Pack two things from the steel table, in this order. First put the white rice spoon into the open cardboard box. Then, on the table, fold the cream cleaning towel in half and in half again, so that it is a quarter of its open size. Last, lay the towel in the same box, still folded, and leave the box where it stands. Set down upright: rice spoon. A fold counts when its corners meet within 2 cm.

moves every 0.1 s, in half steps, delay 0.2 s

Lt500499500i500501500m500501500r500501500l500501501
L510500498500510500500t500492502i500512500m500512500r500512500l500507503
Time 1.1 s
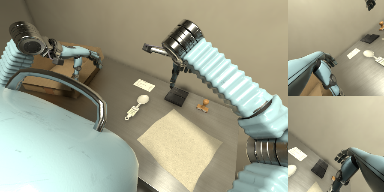C542 R543574360500600500552500586108t516523626i525655627m507655627r489656622l472656603e572556275 L448590380500600500448500414108t516477626i525345627m507345627r489344622l472344603e382600329

L526502495500524500500t500490502i500512500l500509503
L542506490500538500500t500490500i500512500m500512500r500512500l500512501
L553508487500548500500t500488499i500512500m500512500r500512500l500511499
R501498497 L560508487500554500500t500490500i500512500m500512500r500512500l500511499
L562508488501556497500i500511500m500511500r500511500l500509499
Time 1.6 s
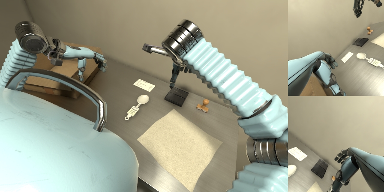C542 R543574360500600500552500586108t516523626i525655627m507655627r489656622l472656603e572556275 L454591379499600500431499427090t516466628i525360627m506359627r489359622l472358607e384601330

L562512488501558497500i500505500m500505500r500505500l500505500
L564520487500558500500t500496498i500503500m500503500r500503500l500502500
L567530488500556500500t500495499e559518531
L569540487499556498500t500499500i500502500m500502500
R500500500 L571552487501556497500t500492501i500507500m500504500
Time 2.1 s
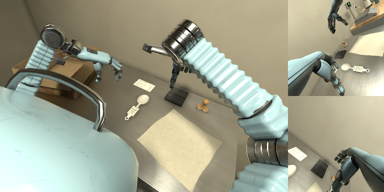C542 R543574360500600500552500586108t516523626i525655627m507655627r489656622l472656603e572556275 L471595375499600500404499474068t516457628i525372627m506372627r489371622l472369606e394603337

L570564485502556499500t500497500i500502500m500501500
L572570484500554500500t500489500i500505500m500503500
L572574486500554500500t500499499i500496500m500498500
L567576488502550499500
L556576489502542499500t500503500
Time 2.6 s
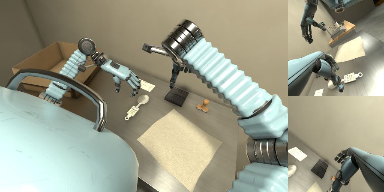C542 R543574360500600500552500586108t516523626i525655627m507655627r489656622l472656603e572556275 L491612372499600500404500527054t516447628i525378627m506375627r489372622l472369606e413609343

L538568492502528499500
L515554495
L502534499
L497514499
L500502500500500500500
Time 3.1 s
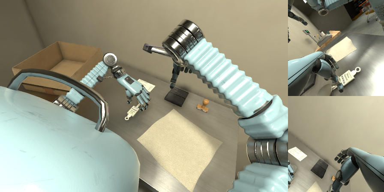C542 R543574360500600500552500586108t516523626i525655627m507655627r489656622l472656603e572556275 L502630370500600500415500552060t516449628i525373627m506373627r489372622l472369606e427614344

L500498500
Lt500499500i500501500m500501500r500501500l500501500
L498506496t500498500r500503500l500503500
L497518493t500494500i500505500m500502500
L495526493500498500500t500497500i500502500
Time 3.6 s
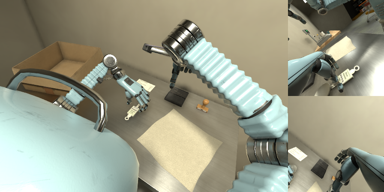C542 R543574360500600500552500586108t516523626i525655627m507655627r489656622l472656603e572556275 L501631370500600500415500552059t516449628i525374627m506373627r489372622l472370606e427615344

L497526497t500493500i500506500m500504500
L499520498t500501500i500499500m500501500
hold
Lt500504500
Lt500496499i500505500m500505500r500505500l500505500
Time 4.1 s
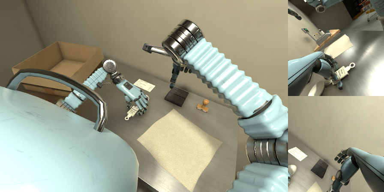C542 R543574360500600500552500586108t516523626i525655627m507655627r489656622l472656603e572556275 L501637369500600500414500551050t516444628i525378627m506376627r489375622l472372606e425619342

Lt500496499i500505500
Lt500495500i500505500m500505500r500505500l500505500
Lt500495499i500505500m500505500r500505500l500505500
Lt500495499i500505500m500505500r500505500l500505500
Lt500499500i500505500m500505500r500505500l500505500
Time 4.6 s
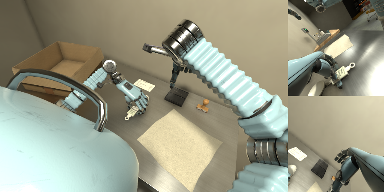C542 R543574360500600500552500586108t516523626i525655627m507655627r489656622l472656603e572556275 L501637369500600500414500551042t516441627i525382627m506381627r489380622l472378606e425619342

Lt500498500i500502500m500501500r500505500l500505500
Lt500492499i499505499m500502499r500501500
Lt500485499i499508499m500503499r500501500
Lm500504499r500502500
Lt501486498i499510499m500506499l500502500
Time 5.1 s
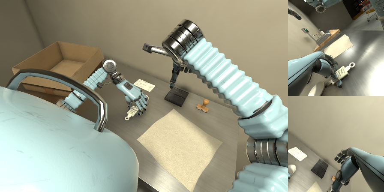C542 R543574360500600500552500586108t516523626i525655627m507655627r489656622l472656603e572556275 L501637369500600500414500551037t516438627i525384627m506384627r489385623l472385606e425619342

hold
hold
hold
hold
L500472500
L496446502500498500500
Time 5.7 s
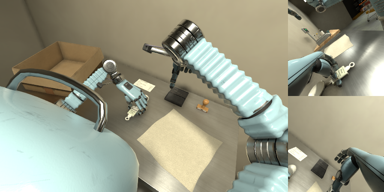C542 R543574360500600500552500586108t516523626i525655627m507655627r489656622l472656603e572556275 L501637369500600500414500551036t516436627i524384627m506384627r489384623l472387606e425619342

L481432511500484500500
L459432522500468500500
L437440532499456498500
L425450537499446498500
L422452541500442500500
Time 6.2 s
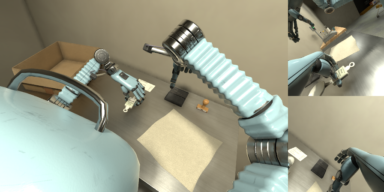C542 R543574360500600500552500586108t516523626i525655627m507655627r489656622l472656603e572556275 L495622372500600500407500537036t516436627i524384627m506384627r489384623l472387606e421614344

L422452541500442500500
L424454540500442500500
L424454542500442500500
L424452542500442500500
L422454541500444500500e457476482
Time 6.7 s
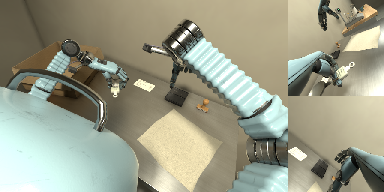C542 R543574360500600500552500586108t516523626i525655627m507655627r489656622l472656603e572556275 L473609384500600500402500482036t516436627i524384627m506384627r489384623l472387606e400610338

L422458541501444502500
L424462540499442503500
L424468542500442500500
L423478543500442500500
L422488541501442502500
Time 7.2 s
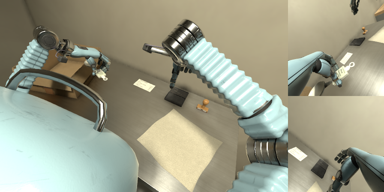C542 R543574360500600500552500586108t516523626i525655627m507655627r489656622l472656603e572556275 L452597395501600500426500433036t516436627i524384627m506384627r489384623l472387606e387603332

L422492541501442502500
L424496540501442502500
L423500543499442503500
L423502543499442503500
L423502543501440502500
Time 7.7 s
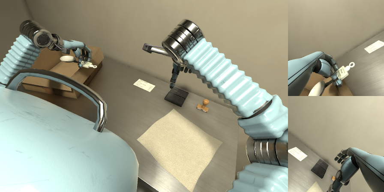C542 R543574360500600500552500586108t516523626i525655627m507655627r489656622l472656603e572556275 L431595407501600500472501404036t516436627i524384627m506384627r489384623l472387606e381598329

L422502541501440502500
L422502541499442503500
L423502543499442503500
L424502542501440502500
L424502540501440502500
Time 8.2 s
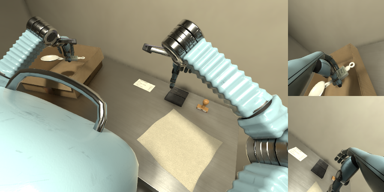C542 R543574360500600500552500586108t516523626i525655627m507655627r489656622l472656603e572556275 L410594419501600500527500404036t516436627i524384627m506384627r489384623l472387606e382591330

L422502541501442502500
L423502543501442502500
L427502543499442503500
L437506536499450503500
L449512529501460502500
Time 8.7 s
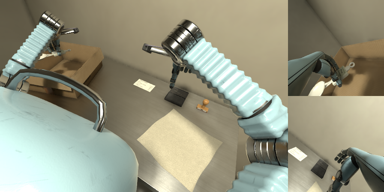C542 R543574360500600500552500586108t516523626i525655627m507655627r489656622l472656603e572556275 L388595430501600500574499433036t516436627i524384627m506384627r489384623l472387606e393585339

L454518525502464504500
L465544520500472504500
L478580514500480504500
L488602507501488502500
L495608504501496502500
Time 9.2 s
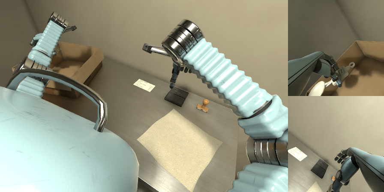C542 R543574360500600500552500586108t516523626i525655627m507655627r489656622l472656603e572556275 L375602437501600500593499462036t516436627i524384627m506384627r489384623l472387606e413576349

L500602500
L502590499
L502566499
L502542499
L502526499
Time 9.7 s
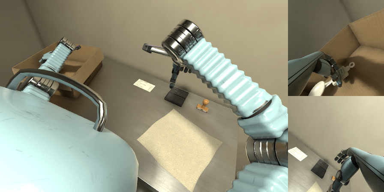C542 R543574360500600500552500586108t516523626i525655627m507655627r489656622l472656603e572556275 L374629438500600500594500466036t516436627i524384627m506384627r489384623l472387606e413589348

L501520497
L499512498
hold
hold
L502498499
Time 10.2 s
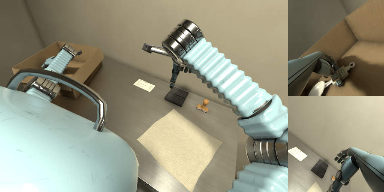C542 R543574360500600500552500586108t516523626i525655627m507655627r489656622l472656603e572556275 L374635438500600500594500465036t516436627i524384628m506384627r489384623l472387606e413593348

Lt500487498i500511498r500503499
hold
L502498499
hold
hold
Lt500488499i499508499m500505499r500502500
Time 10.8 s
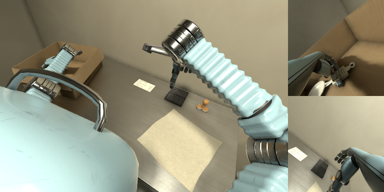C542 R543574360500600500552500586108t516523626i525655627m507655627r489656622l472656603e572556275 L374635438500600500594500465036t516437627i525385627m507384627r489385622l472387606e414593348

Lt500495500i500503500m500502500r500501500
Lt500501500i500499500m500499500r500499500l500499500
Lt500503500i500497500m500497500r500497500l500497500
Lt500504500i500496500m500495500r500495500l500495500
Lt500507501i500493500m500493500r500492500l500487500
Li500495500m500496500r500495500l500489500
hold
Lt500501500
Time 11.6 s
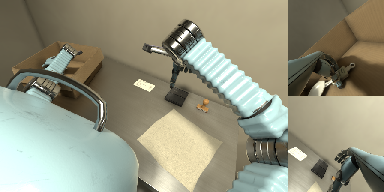C542 R543574360500600500552500586108t516523626i525655627m507655627r489656622l472656603e572556275 L375635438500600500594500465047t516442627i525379628m507378627r489379623l472380606e414593348

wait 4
L499498498
hold
hold
L501472497t500502500i500498500m500498500r500498500l500498500
L501442497t500501500i499500500m500501500r500501500l500501500
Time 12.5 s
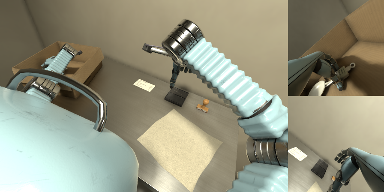C542 R543574360500600500552500586108t516523626i525655627m507655627r489656622l472656603e572556275 L374635438500600500594500465052t516445628i525377627m507377627r489376622l472373606e413593348

L503418497t500497500i499503500r500501500
L505408498t500498500i500502500
L507400497t500495500i500503500m500502500
L513396494t500500499i501500500m500501500
L521398489500504500500t500501500
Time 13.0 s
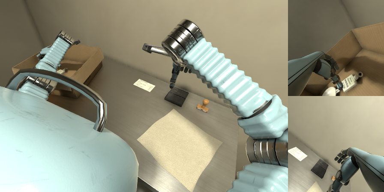C542 R543574360500600500552500586108t516523626i525655627m507655627r489656622l472656603e572556275 L375616438500600500594500465050t516444628i525378627m507377627r489377622l472374606e413586349

L530404483500508500500t500496500i500505500m500505500r500505500l500505500
L547430473500516500500t500495500
L565456465500524500500r500505500l500505500e444524481
L577478456497532499500t500501500i500501500m500501500
L587492449497536499500t500496500i500504500m500502500
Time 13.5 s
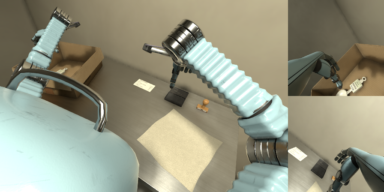C542 R543574360500600500552500586108t516523626i525655627m507655627r489656622l472656603e572556275 L384593433500600501590501457040t516440628i525383627m507383627r489381622l472379606e411578348

L594500446497538499500t500499500i500502500m500501500
L594502446497538499500t501494499i500504499m500503499
L593502444497538497500t500501500i500498500m500499500e479518487
Rt500501500i500499500m500499500r500499500l500499501 L594502446497538497500m500499500e477502486
R505502491t500508502i500488500m500488500r500488500l501493503 L594502446497538497500t500503500e480488489
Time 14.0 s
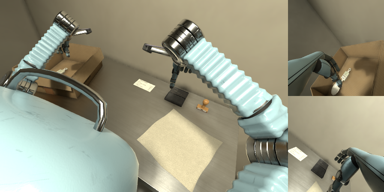C542 R543574360500600500552500586108t516523626i525655627m507655627r489656622l472656603e572556275 L408591420499600502571502429033t516436627i525387627m507385627r489383623l472380606e398587342

R513508479500502500500t500510502i500488500l500491503 L596504445495538498500e489488494
R520514467500506500500t500510500i500488500m500488500r500488500l500488501 L596500445497538499500e489484494
R527520457500508500500t500512499i500488500m500488500r500488500l500489499 L596500445497540499500e489472494
R531524451500508500500t500510500i500488500m500488500r500488500l500489499 L596502445497540497500e488462492
R533526446500506500500t500506500i500488500m500488500r500488500l500489500 L596502445497538497500e493456494
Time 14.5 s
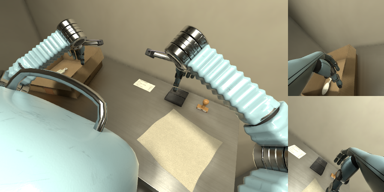C542 R546577355500600500554500584090t516534628i525640627m506641627r489641622l473642607e575557273 L434591405499600502542502409038t516439627i525384627m507384627r489383623l472380606e393585339

R535528445500506500500t500504498i500488500m500488500r500488500l500488500 L596504445497538497500e499460498
R535532445498508501500t500504499i500488500m500488500r500488500l500488500 L596510445497538497500e505468502
R532534449498508501500t500509500i500495500m500495500r500495500l500496500 L594518446497536499500e515482509
R531534451498508501500t500512500i500495500m500495500r500495500l500496500 L592522446499534498500e527502517
R531540451498508501500t500512500m500496500l500497500 L594528446498532496500
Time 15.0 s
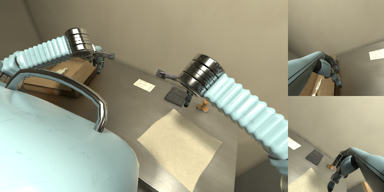C542 R555585340500600501560499580060t516543628i525620627m506620627r489621622l473623606e584562260 L459592391499600501508501400038t516439627i525384627m507384627r489383623l472380606e392575339

R530544454498506501500t500512499i500497500 L593534448497530497500
R527546457497504499500t500502500i500497500 L589536450497530499500
R526548460499506498500t500508500i499493499m500496499 L587538449500530500500
R523550462500506500500t500504500i500498500m500499500 L587540449500528500500
R523554462t500510499i500496500m500497500 L588540451499528498500
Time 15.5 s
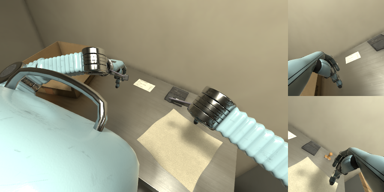C542 R563596328500600500564499577041t516558628i525615627m506616627r489618622l473620606e590567247 L484600377499600500479500402038t516439627i525384627m507384627r489383623l472380606e403580345

R525554463498504501500t500500499i501504500m500502500 L588538451499528498500
R523554464498506501500i500504500m500502500 L587538449499528498500e560526513
R522554464500504500500t500496500 L585540450499528498500e559524509
R523554462500504500500 L586540452499528498500
R523552462500504500500 L586538452500528500500
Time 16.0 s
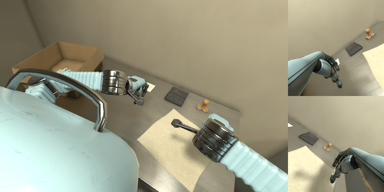C542 R570611318500600500568500573036t516563627i525616627m506616627r489618622l473620606e593573234 L508611363500600500454500411038t516439627i525384627m507384627r489383623l472380606e420588350

R522554466500504500500 L586538452500528500500
R517552475500504500500e498508470 L582542453499526498500
R509548485 L574548459499522498500
R503540492 L549552472499516498500
R499532498 L521550489e507544490
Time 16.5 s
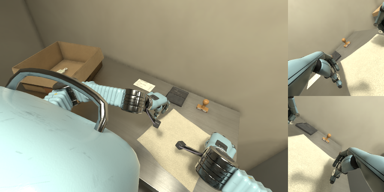C542 R575626309500600500570499571038t516562627i525616627m506616627r489618622l473620606e594577221 L531623350499600500433500426038t516439627i525384627m507384627r489383623l472380606e437596351

R498518501 L502534499
L498516501
hold
hold
L498500501
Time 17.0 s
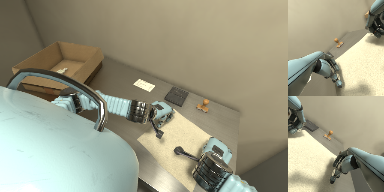C542 R575632309500600500570500571038t516562627i525616627m506616627r489618622l473620606e594580220 L536632347500600500430500429038t516439627i525384627m507384627r489383623l472380606e441604349

hold
hold
L498498501
hold
L498500501
hold
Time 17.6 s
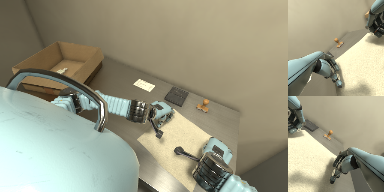C542 R575632309500600500570500571038t516562627i525616627m506616627r489618622l473620606e594580220 L536632347500600500430500429038t516439627i525384627m507384627r489383623l472380606e440604349

hold
R500502500 L500502500
R498512501 L501510502502500499500
R497522503 L499516503
R499524503 L499514503
R500520500 L498508501
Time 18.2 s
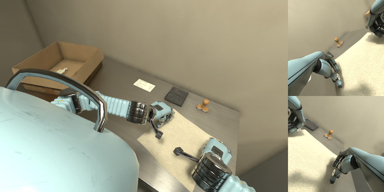C542 R575634309500600500570500571038t516562627i525616627m506616627r489618622l473620606e594581221 L536633348500600501430500429038t516439627i525384627m507384627r489383623l472380606e440604348

R499512498
L500502500
hold
L500502500
R499502498 L500502500
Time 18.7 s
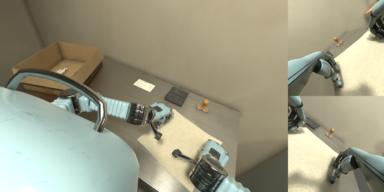C542 R575637309500600500570500571038t516562627i525616627m506616627r489618622l473620606e594584221 L536635348500600501430500429038t516439627i525384627m507384627r489383623l472380606e439606348

R498504501t500501500r500494500l500494500 L500504500r500502500l500502500
Rt500503500i500498500m500499500 Lt500498500i500502500m500501500
Rt500505500i500497500m500498500r500495500 L499502498t500501500i500501500m499500500r500502500
R499504498t500506500i500496500 L500502500t500498500i500501500m500501500
Rm500498500r500498500l500498500 L500504500t500496500i500502500m500502500
